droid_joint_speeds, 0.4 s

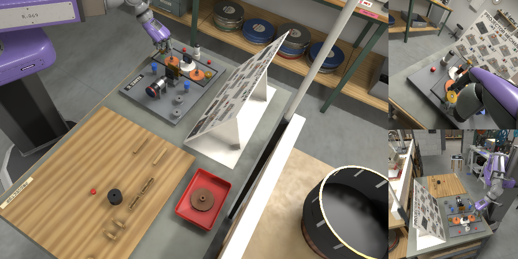R joints -78 86 54 -30 -64 59, 249 588 63, -2 0 -100, 89 46 -1, 23, tips 15 28 121, 25 65 123, 6 67 123, -8 29 69, -17 30 61. Torso joints 662. Base. Camera 1033 111 842, -42 37 -83, 59 80 6

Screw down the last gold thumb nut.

[-0.10, 0.02, 0.189, -0.11, -1.14, 1.59, 0.78, 0.001, 0.001, 0.000, 0.002, 0.007, 0.003, -0.002, 0.005, 0.002, 0.000, 0.000, 0.000, -0.001, 0.000, -0.003, 0.000, 0.000, 0.000, 0.000]
